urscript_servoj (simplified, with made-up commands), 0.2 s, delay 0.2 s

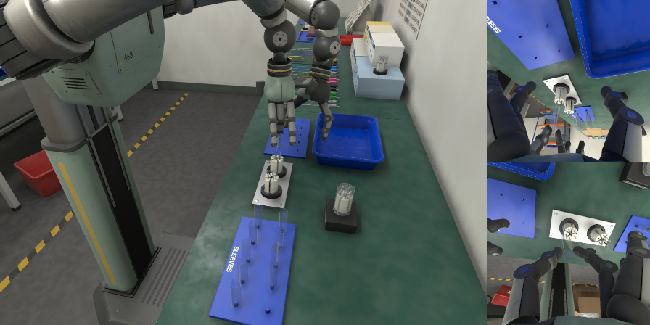R joints 113 -6 -114 94 -68 21 -99, 460 68 152, 3 -9 -100, 30 -95 9, 15, tips 0 -18 145, 23 92 138, 0 14 146, -23 92 138. L joints 96 42 -107 94 -65 22 -58, 529 165 105, -15 -34 -93, 92 -39 0, 105, tips 0 62 145, 23 -102 129, 0 -61 147, -23 -102 129. Torso joints 730. Base. Camera 560 -671 568, -21 79 -58, 97 24 -3
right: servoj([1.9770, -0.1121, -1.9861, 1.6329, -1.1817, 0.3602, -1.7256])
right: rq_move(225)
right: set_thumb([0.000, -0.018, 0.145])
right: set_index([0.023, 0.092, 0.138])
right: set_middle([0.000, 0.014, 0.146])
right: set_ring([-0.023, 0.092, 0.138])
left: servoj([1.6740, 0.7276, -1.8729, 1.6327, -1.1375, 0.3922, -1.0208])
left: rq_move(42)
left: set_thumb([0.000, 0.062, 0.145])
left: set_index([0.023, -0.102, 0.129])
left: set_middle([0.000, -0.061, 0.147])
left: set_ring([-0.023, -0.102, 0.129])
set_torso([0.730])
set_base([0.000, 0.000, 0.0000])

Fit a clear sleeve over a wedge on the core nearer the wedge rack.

right: servoj([1.9761, -0.1044, -1.9872, 1.6418, -1.1802, 0.3551, -1.7249])
right: rq_move(255)
right: set_thumb([0.000, -0.016, 0.144])
right: set_middle([0.000, 0.011, 0.145])
left: rq_move(41)
left: set_thumb([0.000, 0.063, 0.145])
set_base([0.000, 0.000, -0.0005])
